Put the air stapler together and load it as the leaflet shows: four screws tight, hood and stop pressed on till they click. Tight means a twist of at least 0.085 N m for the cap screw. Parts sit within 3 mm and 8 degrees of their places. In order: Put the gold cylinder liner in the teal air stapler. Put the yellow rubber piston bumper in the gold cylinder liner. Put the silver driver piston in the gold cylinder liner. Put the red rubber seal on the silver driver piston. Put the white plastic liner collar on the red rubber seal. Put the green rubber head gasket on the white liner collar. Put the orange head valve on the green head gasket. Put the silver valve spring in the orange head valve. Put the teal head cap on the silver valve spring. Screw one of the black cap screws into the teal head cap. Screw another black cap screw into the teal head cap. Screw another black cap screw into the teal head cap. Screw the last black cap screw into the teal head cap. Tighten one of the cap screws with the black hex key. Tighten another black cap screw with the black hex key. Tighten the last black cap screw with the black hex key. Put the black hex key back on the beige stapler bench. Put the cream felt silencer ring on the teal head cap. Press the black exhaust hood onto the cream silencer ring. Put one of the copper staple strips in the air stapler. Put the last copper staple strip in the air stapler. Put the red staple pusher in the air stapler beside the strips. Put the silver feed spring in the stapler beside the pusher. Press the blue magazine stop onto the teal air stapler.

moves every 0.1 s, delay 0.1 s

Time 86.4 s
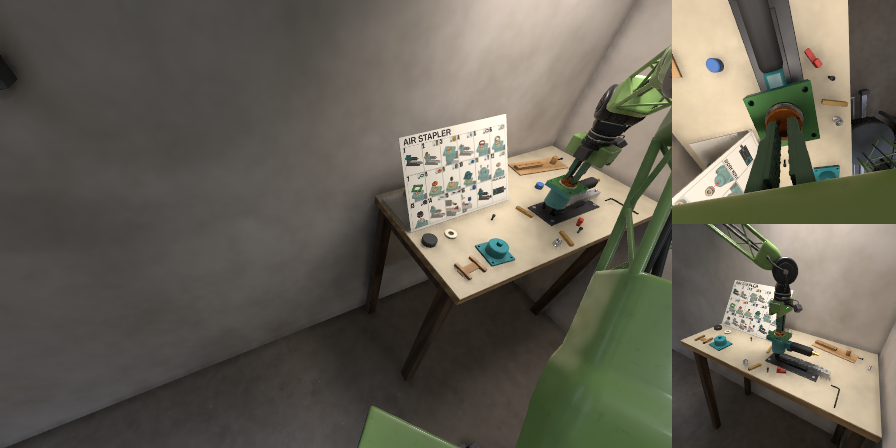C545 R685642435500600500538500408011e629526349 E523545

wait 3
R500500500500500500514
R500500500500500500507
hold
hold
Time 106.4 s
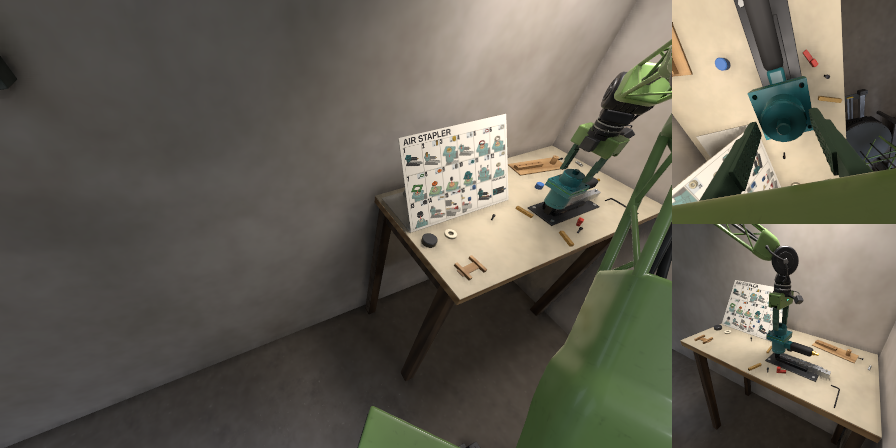C545 R684633435500600500539500408064e627523346 E523545

R465497495500500500462
R456516494
R453527492
R453536493
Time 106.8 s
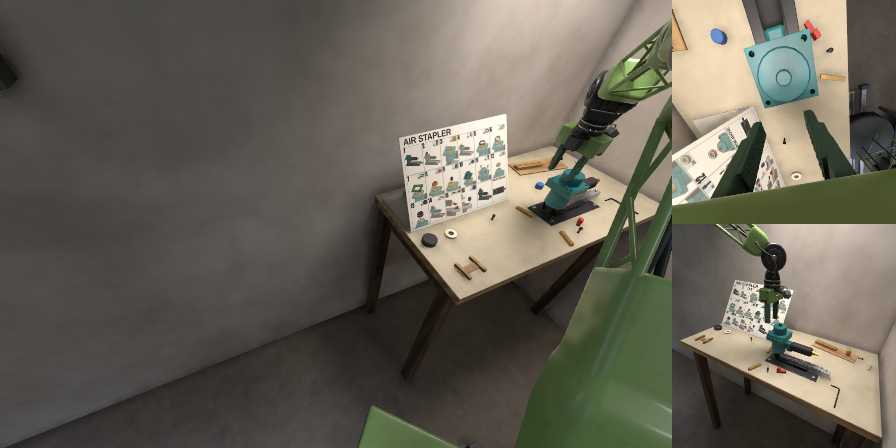C545 R669634433500600501539500408044e619516344 E523545

R455538493
R455539493
R455539493500501500500
R457538494
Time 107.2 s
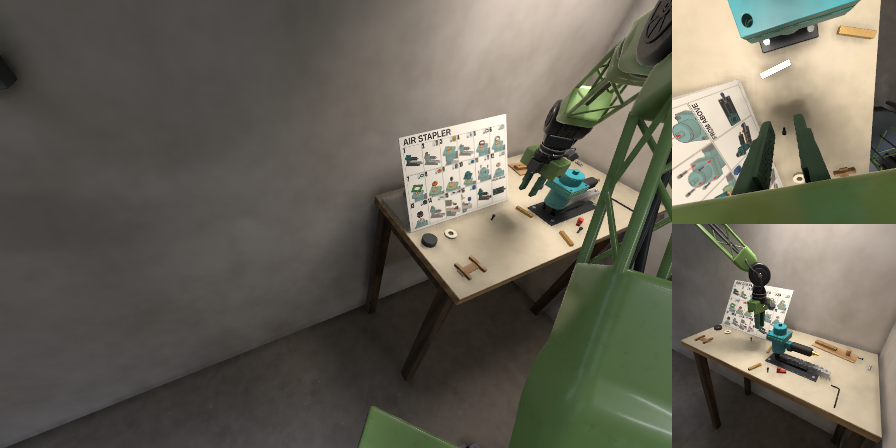C545 R649651430500600500539500408026e611515347 E523545

R461534494
R471526495
R481516497
R492507499
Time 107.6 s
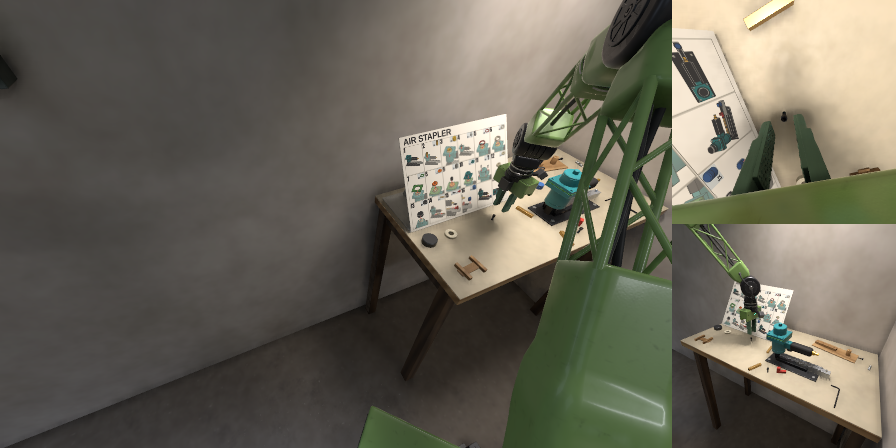C545 R635664427501600500538500407026e604517352 E523545

R497503500499500501500
hold
R500500500
hold
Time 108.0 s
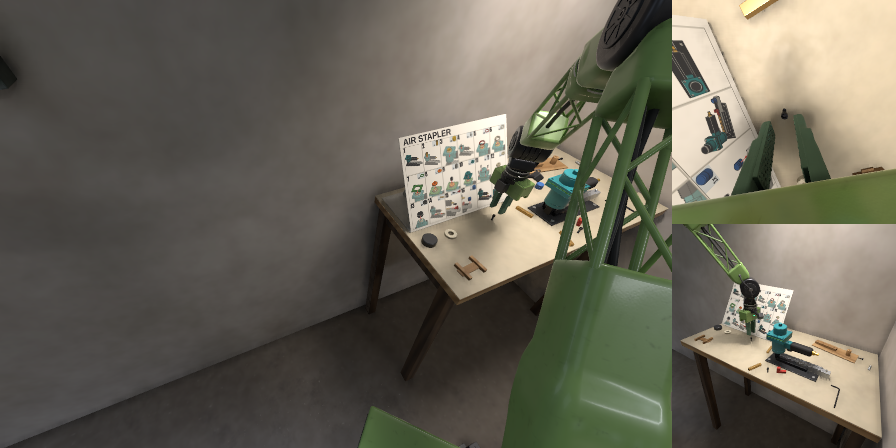C545 R633665427500600500538500407026e603518354 E523545

hold
hold
R500504500
R500510500
R500516500
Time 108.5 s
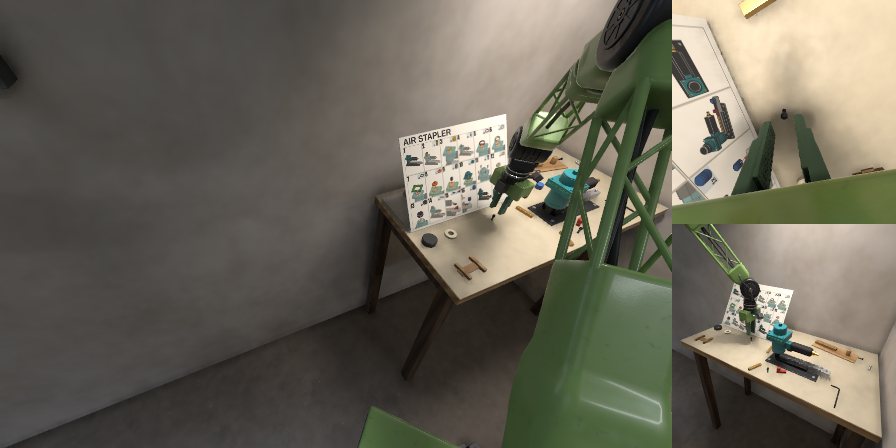C545 R633667427500600500538500407026e604519355 E523545

R500518499
R500515500
R500509500
R500503500
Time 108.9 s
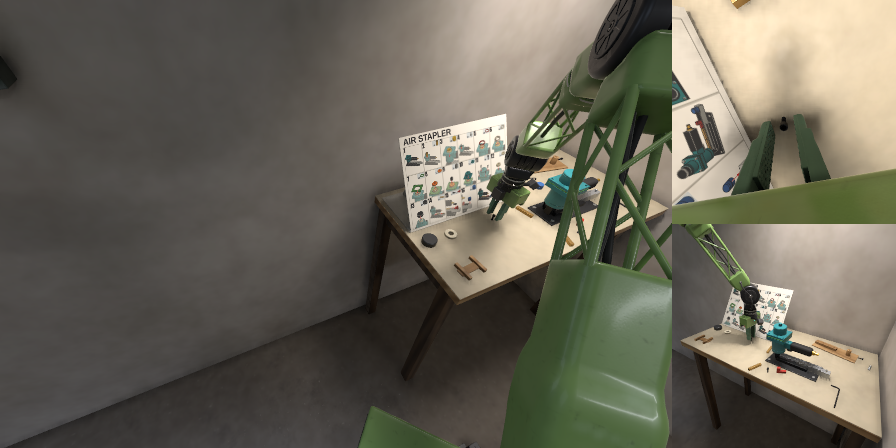C545 R633673427500600500538500407026e605522357 E523545

hold
hold
R500500500500500500474
hold
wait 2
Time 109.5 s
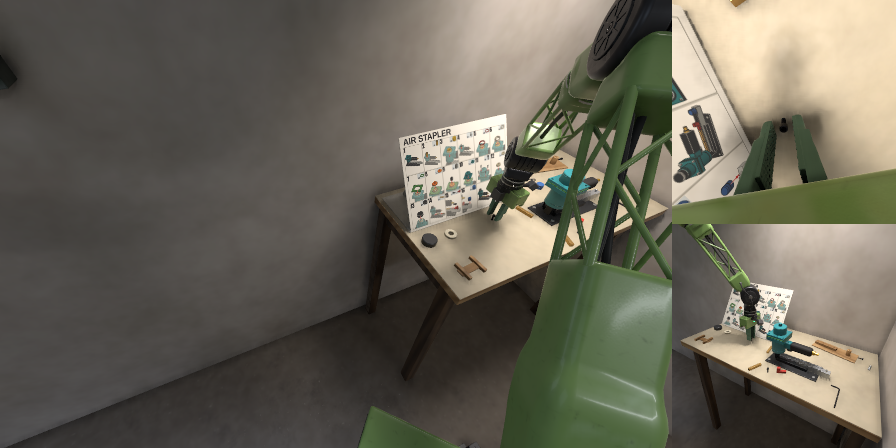C545 R633673427500600500538500407018e605522357 E523545

hold
hold
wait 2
R500495500
R502488500500502500500
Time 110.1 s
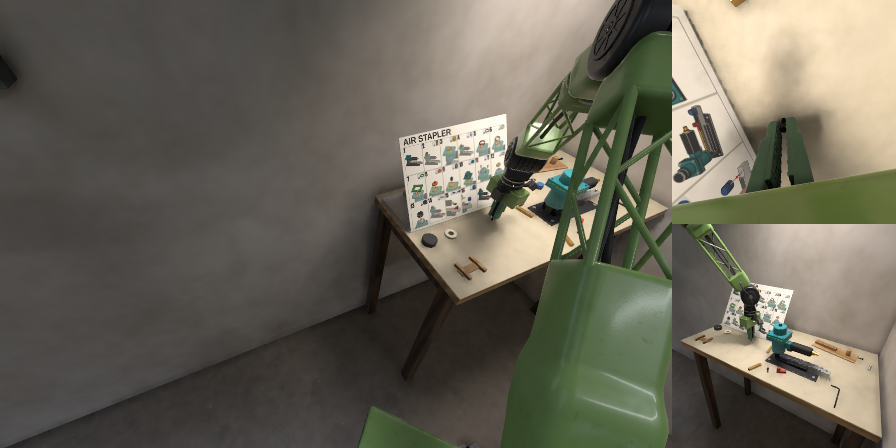C545 R633673427500600500538500407009e605522357 E523545

R507480500500507500500
R514475499500514500500
R523473498500523500500
R529473498500531500500
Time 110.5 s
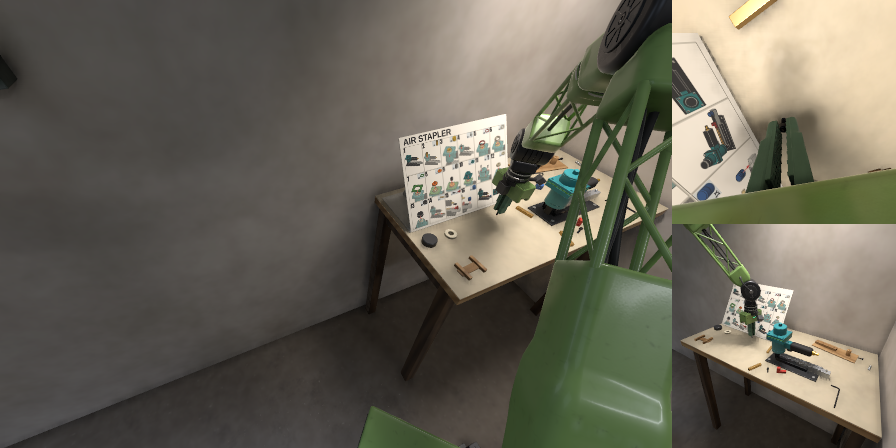C545 R637664427500600500524500403009e606517352 E523545

R532474498500534500500
R533475498500534500500
R534475498500534500500
R533475498500534500500
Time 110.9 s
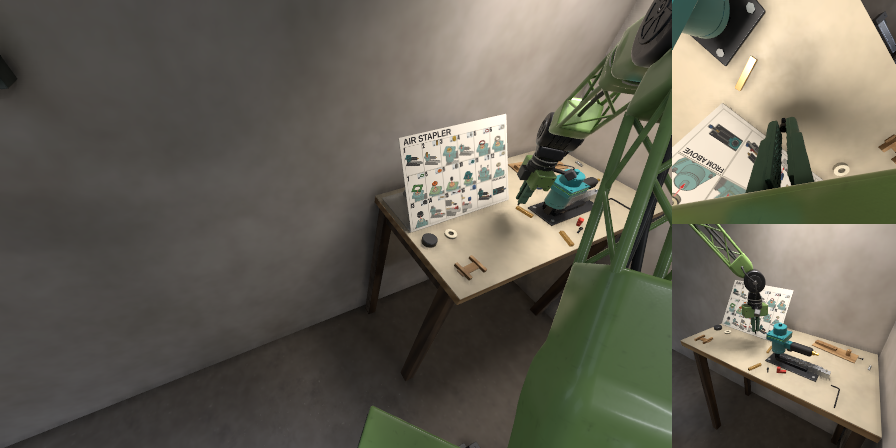C545 R649654426500600500480500402009e611515348 E523545

R532474497500534500500
R533474498500534500500
R533475498499534500500
R533477498499534500500
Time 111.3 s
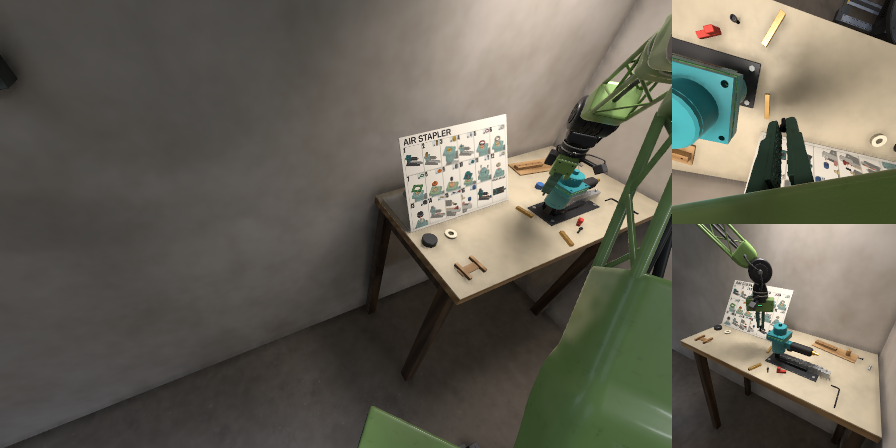C545 R663643425499600501435500424009e617514343 E523545

R532481498500533500500
R529488499500531500500
R521498499500523499500
R513506499500514499500
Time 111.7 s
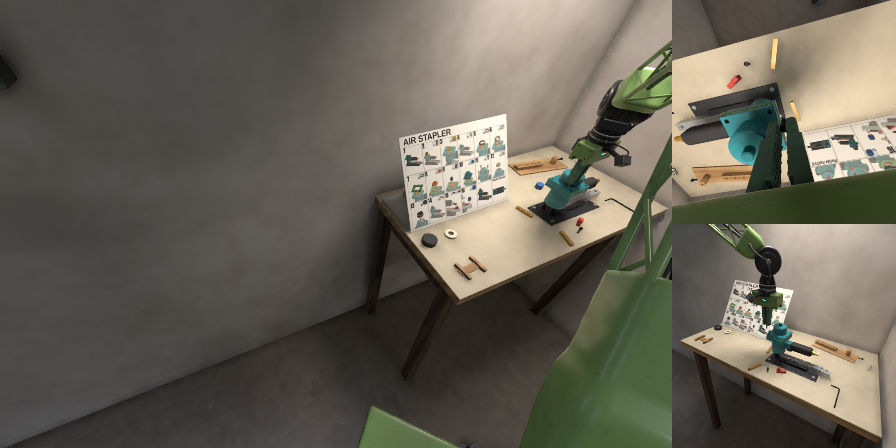C545 R677635424499600500407499464009e623515340 E523545

R506508499500506500500
R503508500500502500500
hold
hold
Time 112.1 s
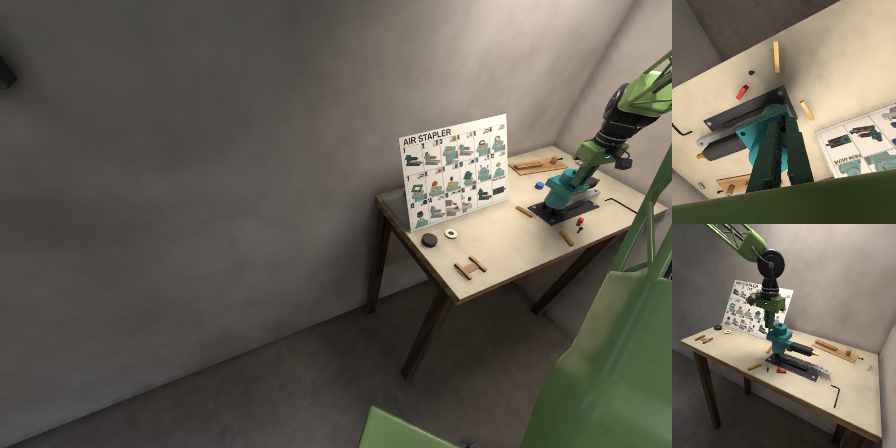C545 R681638424500600500403500476009e625517341 E523545

hold
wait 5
R499500501
hold
R500500500
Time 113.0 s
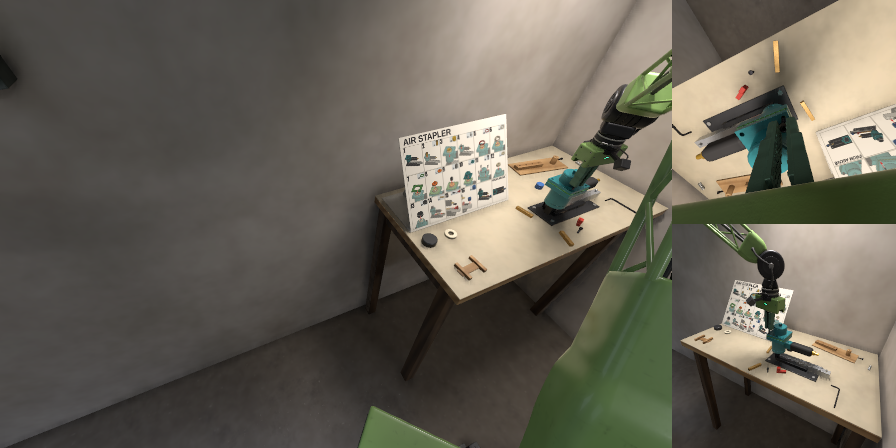C545 R680638424500600500403500476009e625517341 E523545

hold
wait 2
R500501500
R500502500
R500503500
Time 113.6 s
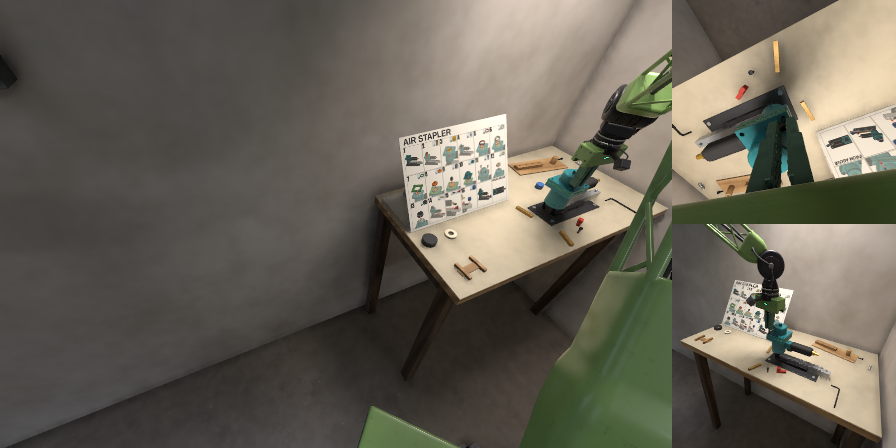C545 R680638424500600500403500476009e625517341 E523545

R500503500
R500503500
R500503500
hold
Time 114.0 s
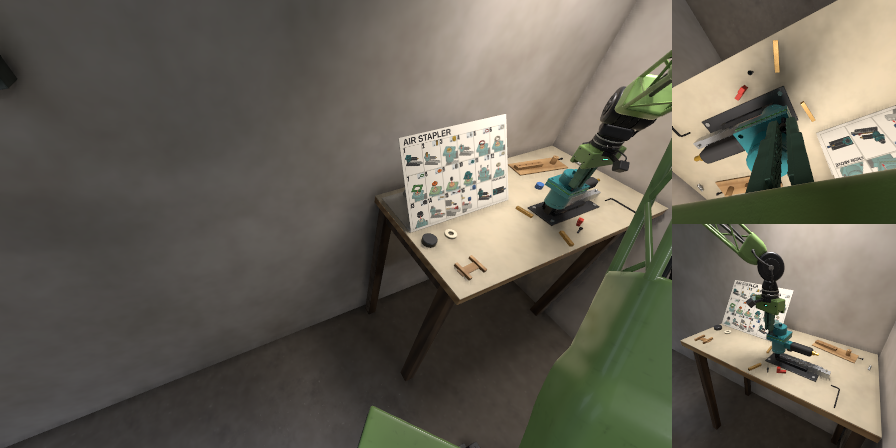C545 R680639424500600500403500476009e625517341 E523545

hold
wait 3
R500501500
R500503500
R500505500
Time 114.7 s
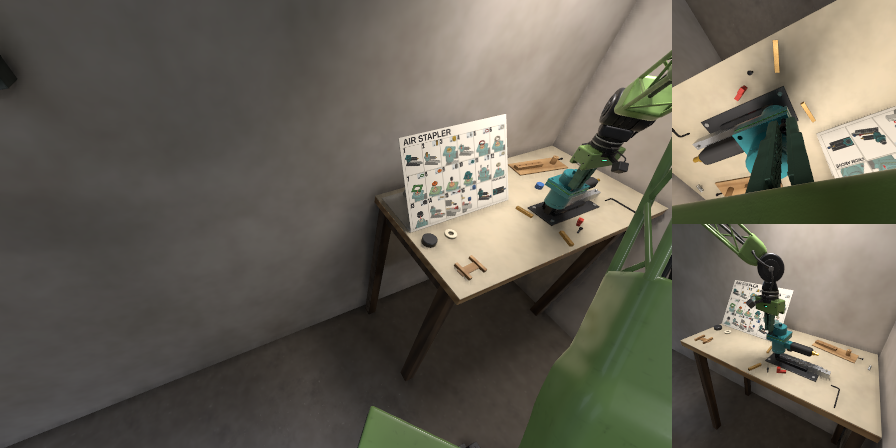C545 R680640424500600500403500476009e625517341 E523545

R500506500
R500506500
R500504500
hold
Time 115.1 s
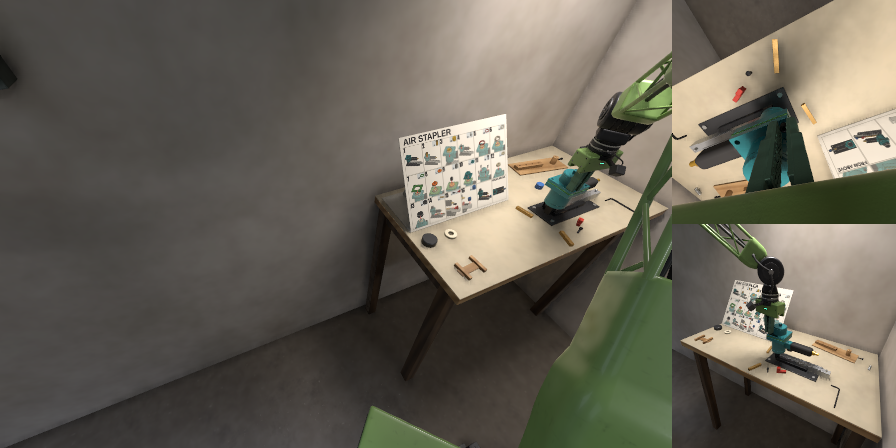C545 R680642424500600500403500476009e626518342 E523545

hold
hold
R500501500500517500500
R500501500500535500500
R500501500500542500500
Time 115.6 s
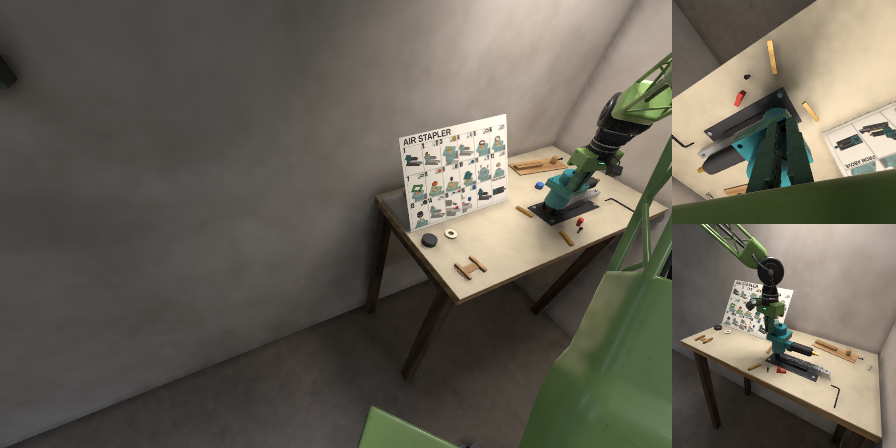C545 R680642424500600500400500501009e626518342 E523545

R500501500500540500500
R500501500500525500500
R500501500500509500514
R500501500500502500504
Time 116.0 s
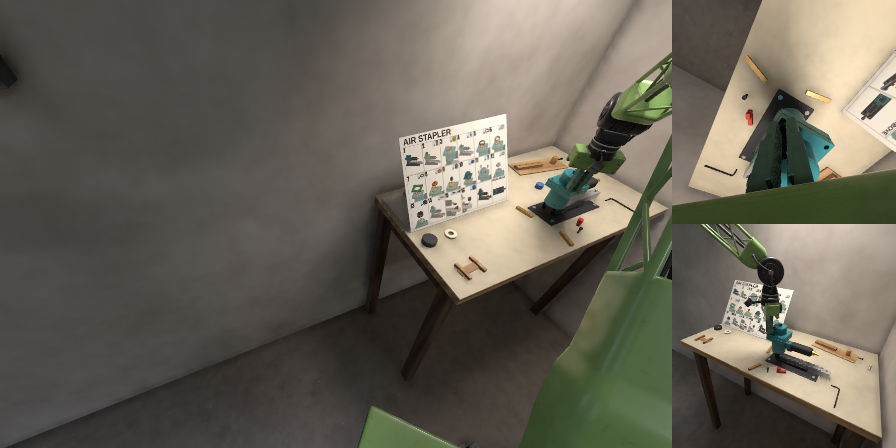C545 R680642424500600500407500537009e626518342 E523545

hold
R499500500
R497500500
R494501496
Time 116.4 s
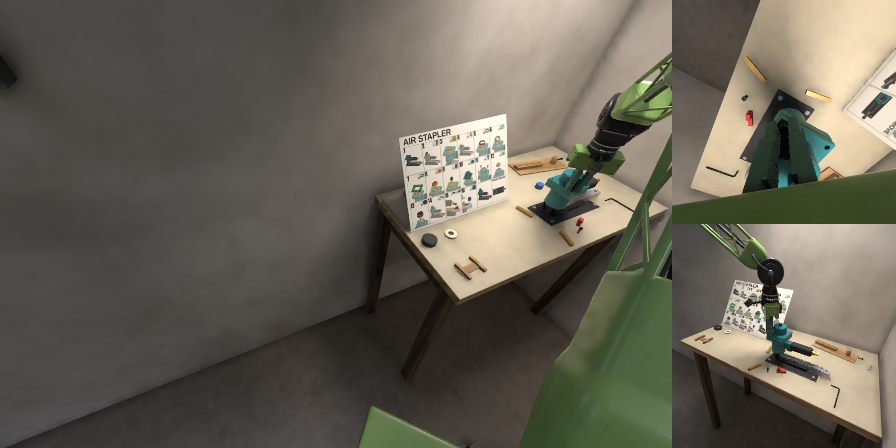C545 R680643424500600500408500538013e626518342 E523545

R492501492
R497500492
R505500496
R510500505
